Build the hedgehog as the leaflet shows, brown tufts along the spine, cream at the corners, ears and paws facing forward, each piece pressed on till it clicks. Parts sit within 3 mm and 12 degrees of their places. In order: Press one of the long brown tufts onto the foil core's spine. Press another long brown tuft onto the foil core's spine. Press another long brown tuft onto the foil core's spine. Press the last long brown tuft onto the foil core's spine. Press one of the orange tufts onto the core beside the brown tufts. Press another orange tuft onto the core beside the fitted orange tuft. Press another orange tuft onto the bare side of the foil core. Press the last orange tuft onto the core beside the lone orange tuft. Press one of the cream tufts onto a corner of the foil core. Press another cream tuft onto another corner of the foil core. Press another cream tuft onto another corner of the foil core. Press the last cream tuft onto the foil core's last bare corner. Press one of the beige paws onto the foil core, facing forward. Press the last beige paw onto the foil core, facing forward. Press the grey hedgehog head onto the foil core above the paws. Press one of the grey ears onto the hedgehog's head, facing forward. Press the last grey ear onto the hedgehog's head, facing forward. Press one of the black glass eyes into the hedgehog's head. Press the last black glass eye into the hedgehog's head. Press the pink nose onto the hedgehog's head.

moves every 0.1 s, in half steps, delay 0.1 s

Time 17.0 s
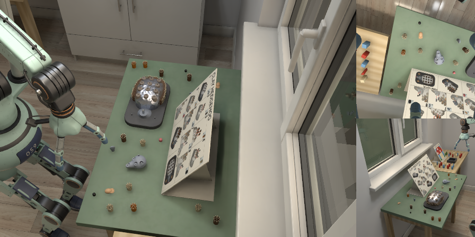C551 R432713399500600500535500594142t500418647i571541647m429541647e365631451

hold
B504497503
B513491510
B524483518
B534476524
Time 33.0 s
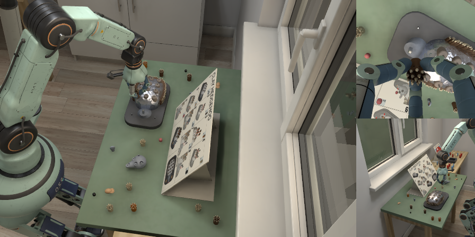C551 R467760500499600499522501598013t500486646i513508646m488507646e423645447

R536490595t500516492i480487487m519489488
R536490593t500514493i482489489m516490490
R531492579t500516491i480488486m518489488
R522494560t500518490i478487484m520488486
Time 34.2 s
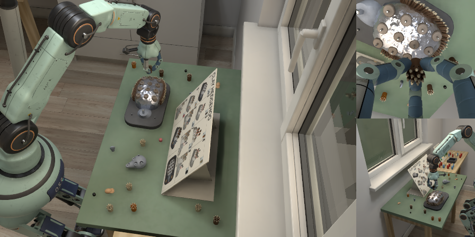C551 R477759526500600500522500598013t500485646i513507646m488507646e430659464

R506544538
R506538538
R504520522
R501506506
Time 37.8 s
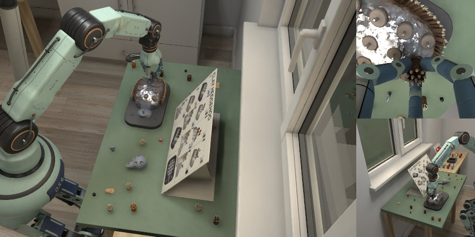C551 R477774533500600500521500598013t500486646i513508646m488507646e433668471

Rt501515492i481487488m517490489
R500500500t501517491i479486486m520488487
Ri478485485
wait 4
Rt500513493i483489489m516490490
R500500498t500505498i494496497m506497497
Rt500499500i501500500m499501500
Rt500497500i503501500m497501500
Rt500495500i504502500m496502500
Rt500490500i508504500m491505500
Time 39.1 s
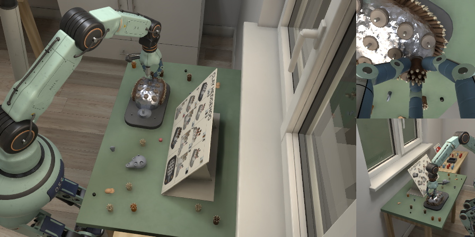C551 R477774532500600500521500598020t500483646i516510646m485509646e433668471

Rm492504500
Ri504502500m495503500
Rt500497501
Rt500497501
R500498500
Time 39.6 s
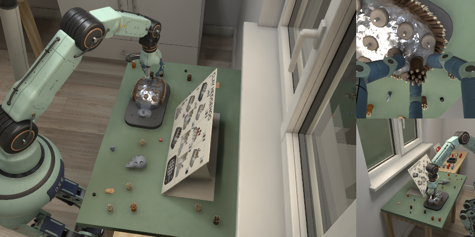C551 R477774533500600500521500598034t500476646i522513647m478513646e433668471

R500492500t500496501
R500482500
R500462500t500497501
R500446498t500501500
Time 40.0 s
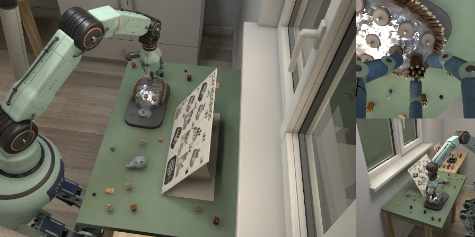C551 R477770533500600500521500598037t500472647i522513647m478513646e432666470

R499428488
R495422472
R488436447
R486462421
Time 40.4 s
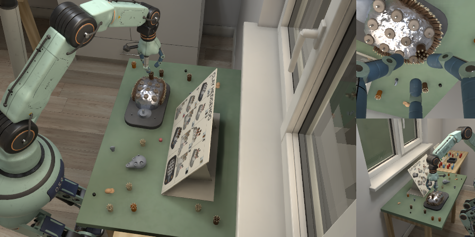C551 R476754526501600501521499598036t500474647i522513647m478513646e428656462

R486482409
R490492405
R490500405
R490502403
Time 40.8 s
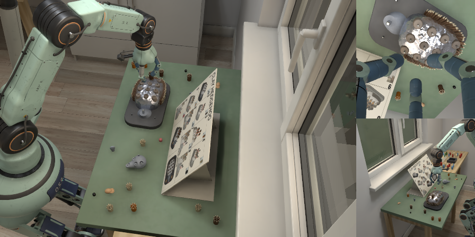C551 R473752505501600501521499598036t500474647i522513647m478513646e423646448

R488500403
R485500401
R485502399
R486502403
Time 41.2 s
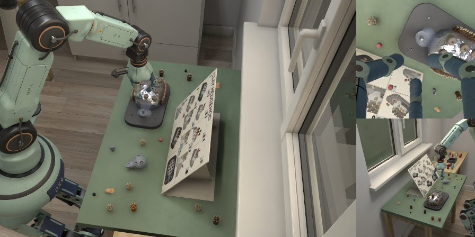C551 R470752483501600501521499598036t500474647i522513647m478513646e417639435

R486500405
R486498407i501500500
R488498407
R488502405
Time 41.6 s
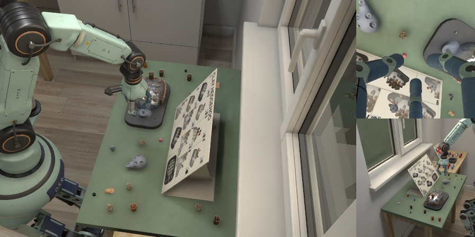C551 R467752462500600501521499598036t500474647i523513647m478513646e410635425

R488504405
R488504405
R488502405
R490502409496500500500
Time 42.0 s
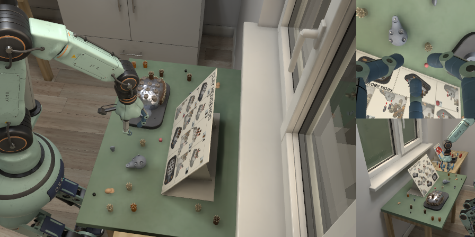C551 R465753441500600501521499598036t500474647i523513647m478513646e403632419

R494502442
R498502482
hold
hold
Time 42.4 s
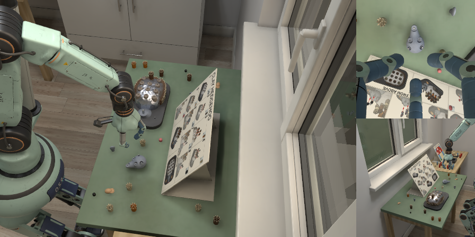C551 R464753434500600500521500598036t500474647i523513647m478513646e402632418

R498500458t500499500i500501500m499500500
R495502416
R504502403
R516504404i501500500
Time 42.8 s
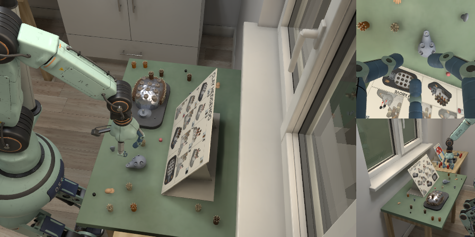C551 R463754419500600500521500598038t500473647i523514647m477513646e400631417

R532506408
R547506413
R558508417
R562512421
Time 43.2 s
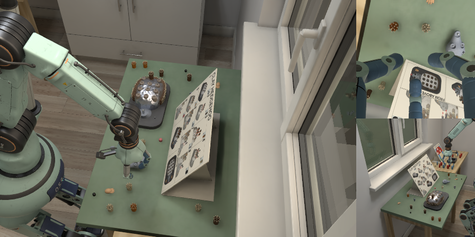C551 R473755400500600500521500598038t500473647i524513647m477513646e410634413

R562514423
R564514425t500499500m499501500
R567516431
R572520438
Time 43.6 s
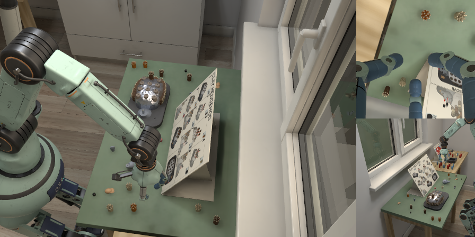C551 R487758384500600500521500598039t500472647i524513647m476514646e423641407

R579524451
R587528465
R589532483
R590534496
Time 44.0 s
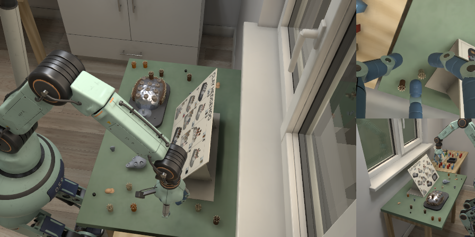C551 R505764376499600500521500598040t500472647i524513647m476514646e438653401

R593536502
R595536506
R593536508
R591536508
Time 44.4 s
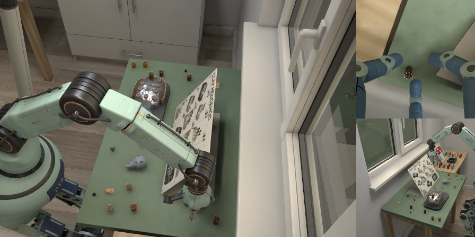C551 R525772377499600500521501598040t500472647i524513647m476514646e452669399

R579532506
R561526504
R541518504
R526512501
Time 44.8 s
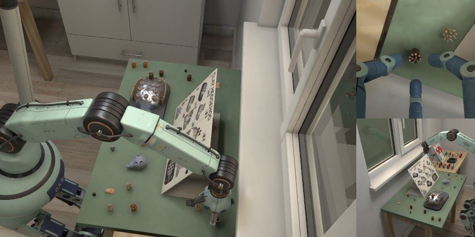C551 R539778377499600500521501598040t500472647i524513647m476514646e460684398

hold
hold
hold
R500500500
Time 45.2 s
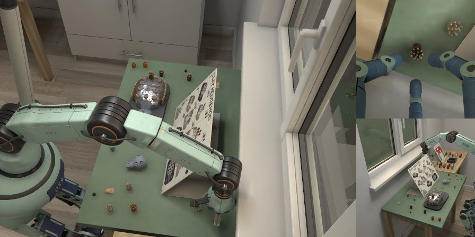C551 R540778377500600499521500598040t500472647i524513647m476514646e461685398

hold
R500504500
R500510500
R502516500
R502524500
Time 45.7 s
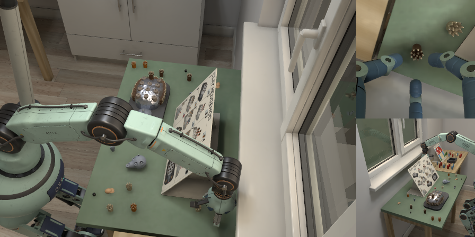C551 R540780377500600499521500598040t500472647i524513647m476514646e462686398

R502532500500502502500
R502538502
R502542504
R502542504
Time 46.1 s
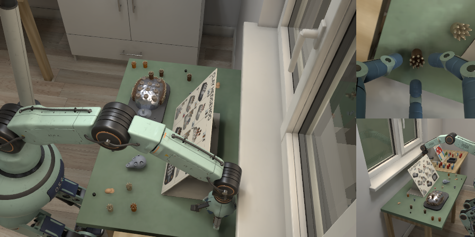C551 R541788378499600500522501598040t500472647i524513647m476514646e464692398

R502538502
R502530502
R502520502
R502512500
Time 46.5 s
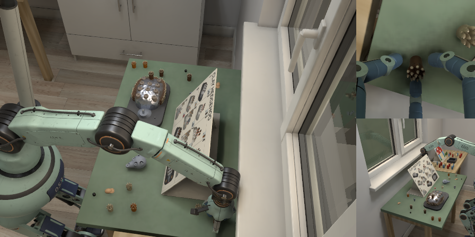C551 R541795378499600500522501598040t500472647i524513647m476514646e465696398

R500506500
hold
hold
Rt500505500i495498500m504498500
hold
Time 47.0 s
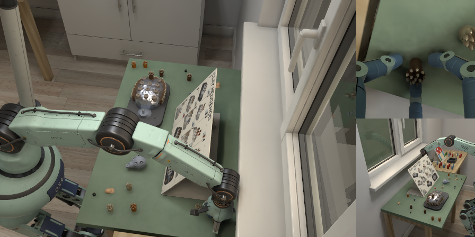C551 R541796378499600500522501598039t500472647i524513647m476514646e465696398

Rt500505500i495498500m504498500
Rt500505500i496497500m504498500
Rt500505500i496497500m504498500
Rt500505500i496497500m504497500
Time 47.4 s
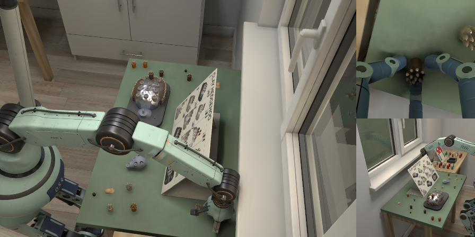C551 R541796378499600500522501598026t500479647i518510647m481511647e465696398

Rt500505500i495497500m504497500
Rt500505500i495497500m504497500
Rt500503500i497499500m504498500
Rt500499500i500500499m505498500
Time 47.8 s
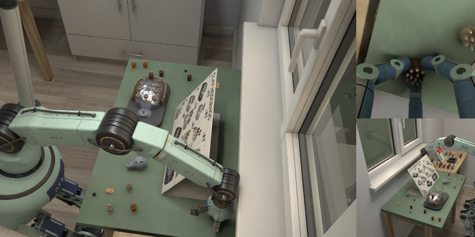C551 R541796378499600500522501598017t500484647i514508648m485508647e465696398

Rt500508496i490494494m508495495
Rt500515493i481489489m516491490
Rt500515493i481489489m516491490
hold
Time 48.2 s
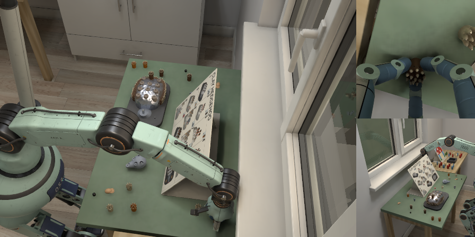C551 R541796378499600500522501598014t500485646i513508646m487507646e465696398

hold
R500492500
R500480498
R500460496
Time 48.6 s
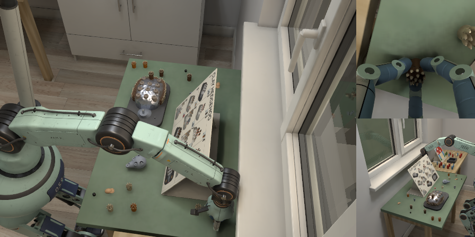C551 R541793378499600500522501598013t500486646i513508646m487507646e465695398

R495444494502500500500
R481426494
R463418494500500500500
R437430495t500515493i482488489m517491490
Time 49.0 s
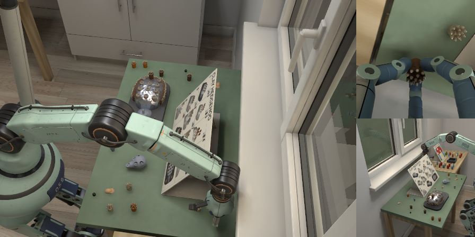C551 R537778377500600500522500598013t500486646i513508646m487507646e459682398

R413452495t500516491i480486487m519490488
R401466496t500518490i478485485m521488486
R397474497t500519490i476484484m522487485
R399480499
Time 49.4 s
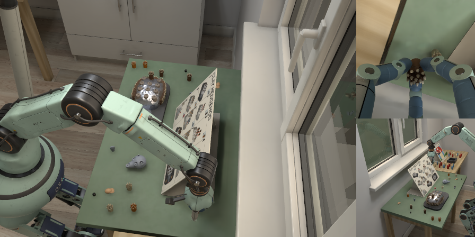C551 R516770376501600500522500598013t500486646i513508646m487507646e446661399

R400480501
R401480511
R402482524
R410484544
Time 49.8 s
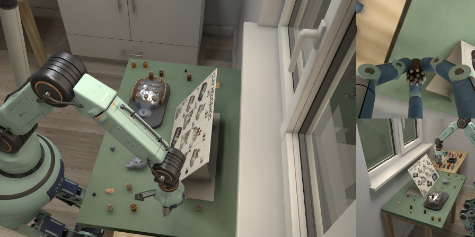C551 R494766378501600500522500598013t500486646i512507647m487507646e431647403

R420486561
R431488572
R434488577
R436488575
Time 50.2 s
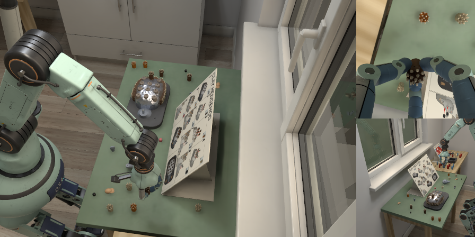C551 R478763393500600500522500598013t500486646i512507647m487507646e418638410

R436486577
R440486581
R451488586
R466492594
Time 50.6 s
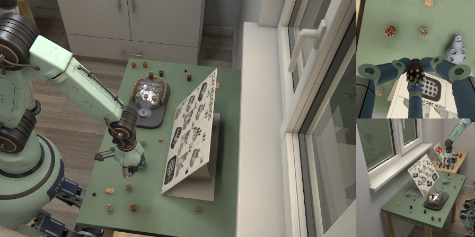C551 R465760411500600499522501598013t500486646i512507647m487507646e406633416

R482492598
R499492601
R507494606
R515496607
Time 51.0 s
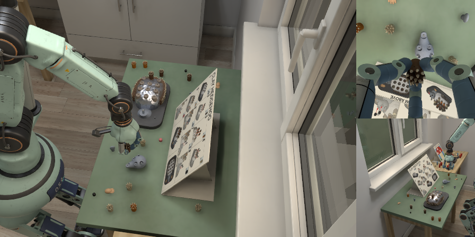C551 R463758433500600499522501598013t500486646i512507647m487507646e405633419

R517498605
R519496607
R521496602
R519498603
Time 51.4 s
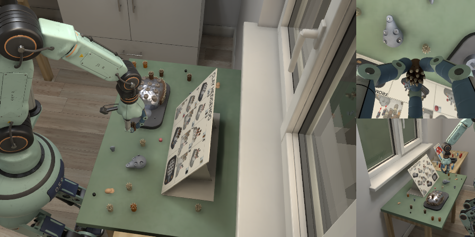C551 R467757455500600499522501598013t500486646i512507647m487507646e412635425

R517498603
R515498607
R515500605
R515500607
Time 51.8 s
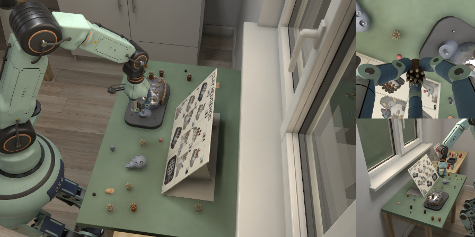C551 R470757478500600499522501598013t500486646i512507647m487507646e418640435

R513498605
R513498601
R515500599t500519489i478485484m522489485
R517502601
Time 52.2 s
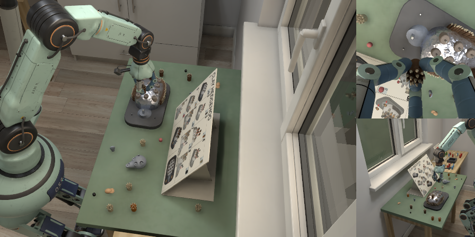C551 R473757501499600499522501598013t500486646i512507647m487507646e424646447

R519504605
R518516599
R515532585
R507548551502498498500i477486484m520487486
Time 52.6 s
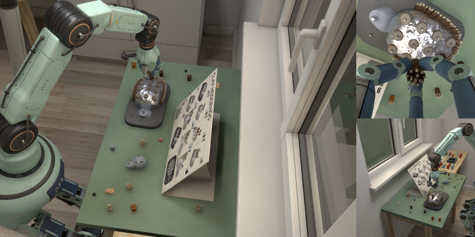C551 R477760522499600499522501598012t500486646i513506647m488508645e430657462

R500554518
R498544502t501517491i479488487m517488489
R500528500t501515492i481489488m515490490
R498514500t501514493i483490490m514491492
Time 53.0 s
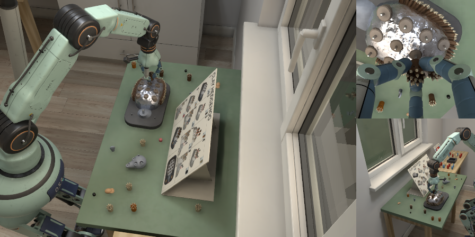C551 R477770525500600500521500598013t500486646i513506647m488508646e432662466

R500502500502500500500i483490489
Rt501514493m514490491
hold
R498500500
